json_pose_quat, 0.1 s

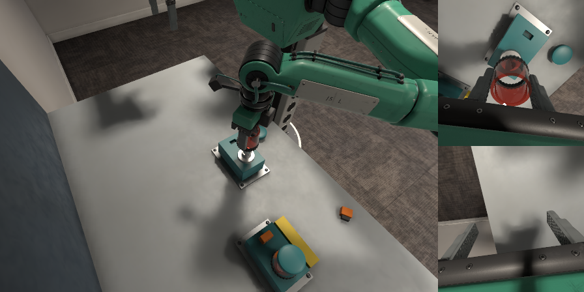R 439 -122 260, 0 0 -100, 0 100 0, 110. L 470 336 152, -1 0 -100, -94 -34 1, 54. Camera 751 578 621, -35 -46 -82, -80 60 1
{"right": {"position": [0.439, -0.122, 0.260], "rotation": [0.001, 0.000, -1.000, 0.001], "gripper": 0.110}, "left": {"position": [0.470, 0.336, 0.152], "rotation": [0.001, 0.820, -0.573, -0.003], "gripper": 0.054}}

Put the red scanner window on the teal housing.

{"right": {"rotation": [0.000, 0.000, -1.000, 0.001]}, "left": {"position": [0.470, 0.337, 0.139], "gripper": 0.045}}
